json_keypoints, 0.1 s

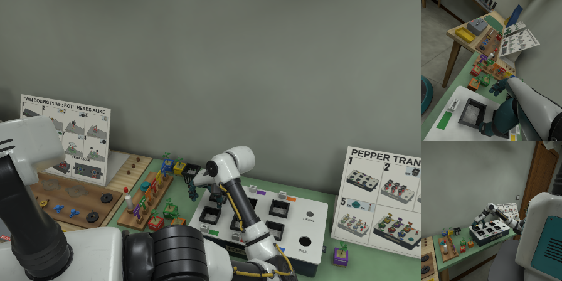R 425 -271 135, 0 0 -100, 58 81 0, 71, tips 15 4 124, 24 89 126, 7 90 126, -10 40 66, -21 39 60. Base. Camera -351 -224 997, 78 -7 -63, -14 -99 -6
{"arm": {"points": [425.4, -270.4, 254.6, 398.6, -307.3, 134.7, 451.5, -233.7, 134.5], "thumb": [14.9, 3.8, 124.3], "index": [23.9, 89.1, 125.6], "middle": [6.6, 89.8, 125.6], "ring": [-10.0, 40.1, 65.9], "little": [-21.2, 39.4, 59.5]}, "base": [0.0, 0.0, 0.000]}

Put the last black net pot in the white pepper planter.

{"arm": {"points": [455.9, -266.3, 259.7, 422.7, -297.7, 139.7, 488.4, -234.7, 139.6], "thumb": [14.8, 3.9, 124.3], "index": [23.9, 88.9, 125.6], "middle": [6.6, 89.7, 125.6], "ring": [-10.1, 40.5, 65.4], "little": [-20.9, 39.5, 59.5]}, "base": [0.1, 0.1, 0.000]}
